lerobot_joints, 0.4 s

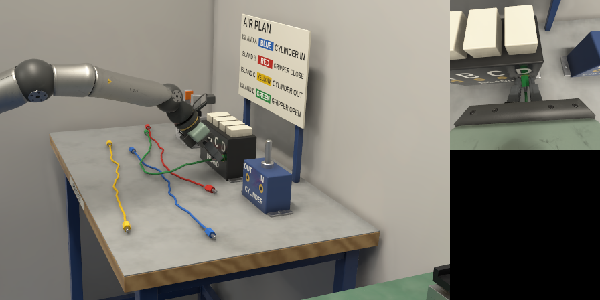R joints 25 63 46 59 -61 37 27, 856 -56 69, 63 -3 -78, -1 -100 3, 16. Torso joints 482. Camera 215 -1572 626, 38 87 -31, 92 -39 3
{"j1.pos": 24.5, "j2.pos": 62.8, "j3.pos": 46.1, "j4.pos": 59.0, "j5.pos": -61.0, "j6.pos": 37.0, "j7.pos": 27.1, "grip.pos": 15, "t1.pos": 482.1}

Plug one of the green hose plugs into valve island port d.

{"j1.pos": 24.7, "j2.pos": 62.5, "j3.pos": 45.9, "j4.pos": 59.7, "j5.pos": -61.1, "j6.pos": 36.7, "j7.pos": 27.5, "grip.pos": 28, "t1.pos": 482.2}
